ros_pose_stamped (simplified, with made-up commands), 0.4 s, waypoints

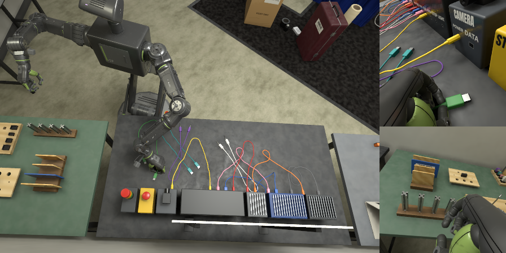R 361 -348 230, 4 38 -93, 100 -7 1, 4, tips 17 33 106, 18 61 108, 6 44 74, -10 40 66, -21 39 59. L 573 374 -4, 38 2 -92, 8 -100 1, 0, tips 17 -37 106, 19 -53 107, 6 -43 70, -10 -40 62, -21 -40 56. Base. Camera 779 559 1258, -40 -6 -92, -28 96 6
right_pose: {position: {x: 0.3611, y: -0.3479, z: 0.2302}, orientation: {x: -0.716, y: -0.671, z: -0.145, w: 0.128}}
right_gripper: {position: 0.0039}
right_thumb: {thumb_x: 0.0172, thumb_y: 0.0333, thumb_z: 0.1064}
right_index: {index_x: 0.0181, index_y: 0.0609, index_z: 0.1079}
right_middle: {middle_x: 0.0063, middle_y: 0.0436, middle_z: 0.0741}
right_ring: {ring_x: -0.0098, ring_y: 0.0401, ring_z: 0.0660}
right_little: {little_x: -0.0215, little_y: 0.0392, little_z: 0.0594}
left_pose: {position: {x: 0.5734, y: 0.3739, z: -0.0043}, orientation: {x: -0.980, y: -0.041, z: -0.196, w: 0.004}}
left_gripper: {position: 0.0000}
left_thumb: {thumb_x: 0.0174, thumb_y: -0.0370, thumb_z: 0.1055}
left_index: {index_x: 0.0190, index_y: -0.0531, index_z: 0.1073}
left_middle: {middle_x: 0.0063, middle_y: -0.0432, middle_z: 0.0701}
left_ring: {ring_x: -0.0099, ring_y: -0.0401, ring_z: 0.0625}
left_little: {little_x: -0.0210, little_y: -0.0400, little_z: 0.0562}
base: {forward: 0.0000, left: 0.0000, turn_left: 0.000}

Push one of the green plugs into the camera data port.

right_pose: {position: {x: 0.3611, y: -0.3476, z: 0.2303}, orientation: {x: -0.716, y: -0.671, z: -0.145, w: 0.128}}
right_thumb: {thumb_x: 0.0172, thumb_y: 0.0332, thumb_z: 0.1064}
right_index: {index_x: 0.0180, index_y: 0.0610, index_z: 0.1080}
right_middle: {middle_x: 0.0062, middle_y: 0.0436, middle_z: 0.0740}
right_ring: {ring_x: -0.0099, ring_y: 0.0403, ring_z: 0.0655}
right_little: {little_x: -0.0213, little_y: 0.0392, little_z: 0.0595}
left_pose: {position: {x: 0.5732, y: 0.3755, z: 0.0293}, orientation: {x: -0.979, y: -0.049, z: -0.196, w: 0.006}}
left_thumb: {thumb_x: 0.0177, thumb_y: -0.0402, thumb_z: 0.1043}
left_index: {index_x: 0.0198, index_y: -0.0500, index_z: 0.1060}
left_middle: {middle_x: 0.0063, middle_y: -0.0433, middle_z: 0.0661}
left_ring: {ring_x: -0.0099, ring_y: -0.0401, ring_z: 0.0595}
left_little: {little_x: -0.0208, little_y: -0.0397, little_z: 0.0530}
base: {forward: 0.0000, left: -0.0001, turn_left: 0.000}
